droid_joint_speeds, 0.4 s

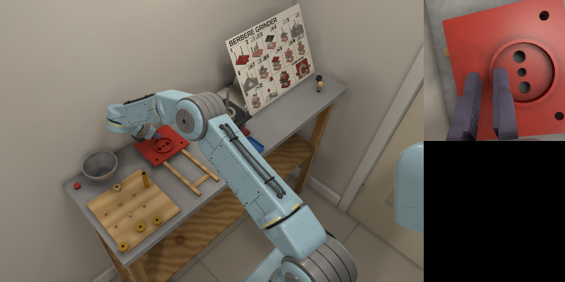R joints 7 65 22 64 -84 83 -80, 723 -77 856, 1 -57 -82, -100 -1 -1, 13. Torso joints 523. Base. Camera 19 331 1705, 49 -46 -74, -69 -73 0

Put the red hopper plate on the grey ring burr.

[-0.02, 0.09, -0.02, -0.07, 0.00, -0.03, 0.02, 0.82, 0.000, 0.000, 0.000, 0.000]
